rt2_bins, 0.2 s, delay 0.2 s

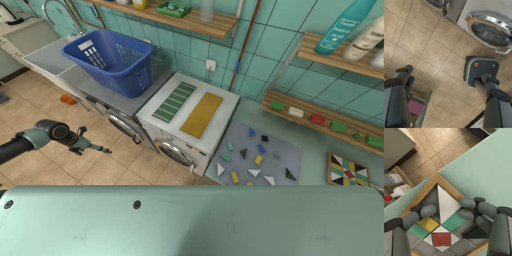R -43 -744 22, 0 0 -100, 86 52 0, 39, tips 0 -29 130, 12 27 130, -12 26 130. L 345 511 158, 0 0 -100, 0 -100 0, 126, tips 0 75 145, 12 -74 147, -12 -74 147. Base. Camera 117 0 801, 50 0 -87, 0 -100 0

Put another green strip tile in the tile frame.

0 128 128 134 128 128 128 177 128 128 128 128 128 128 128 129 128 128 128 128 128 128 128 0 128 128 128 128 128 128 128 128 128 128 128 128
